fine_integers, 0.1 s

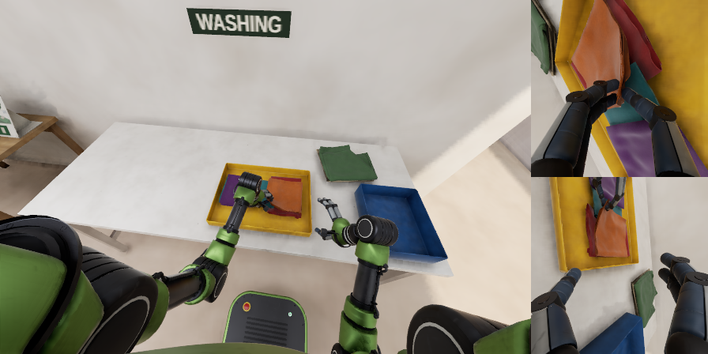R 449 -157 211, 71 44 -55, 61 0 79, 111, tips 0 -64 145, 12 64 147, -12 63 146. L 574 64 74, 45 -45 -77, -54 54 -64, 1, tips 0 11 147, 12 -8 148, -12 -7 148. Base. Head 8 52. Camera 107 10 861, 61 9 -79, 14 -99 0
44882,-15696,21073,15590,19711,12796,11050,0,-6418,14543,1151,6355,14658,-1152,6330,14645,57440,6361,7395,-10449,25230,-9111,122,0,1063,14665,1151,-821,14828,-1152,-715,14829,0,0,0,1396,9073

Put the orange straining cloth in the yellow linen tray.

44875,-15696,21076,15588,19710,12797,10984,0,-6386,14498,1152,6342,14607,-1151,6336,14626,57226,6348,8116,-10449,25238,-9110,43,0,-703,13895,1151,659,14145,-1151,755,14144,-1,-10,0,1399,9072
